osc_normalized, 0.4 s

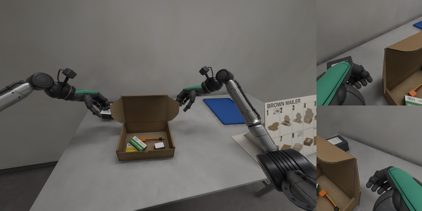R 571 -218 991, -21 49 -84, 96 26 -9, 50, tips 15 14 124, 21 79 125, 4 79 125, -13 80 122, -28 82 109. L 587 160 990, -23 -47 -85, -95 31 8, 50, tips 15 -14 124, 21 -79 125, 4 -79 125, -13 -80 122, -28 -82 110. Base. Head -10 26. Camera 156 -16 1294, 81 -16 -56, -17 -98 3

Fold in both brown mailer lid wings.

[0.213, 0.179, -0.031, -0.166, 0.093, 0.359, -0.04, 0.000, 0.000, 0.000, 0.000, 0.000, 0.000, 0.000, 0.000, 0.000, 0.000, 0.000, 0.000, 0.000, 0.000, 0.000, 0.201, -0.189, -0.019, 0.164, 0.083, -0.377, -0.03, 0.000, 0.000, 0.000, 0.000, 0.000, 0.000, 0.000, 0.000, 0.000, 0.000, 0.000, 0.000, 0.000, 0.000, 0.000, 0.000, 0.000, 0.000, 0.000, 0.000]
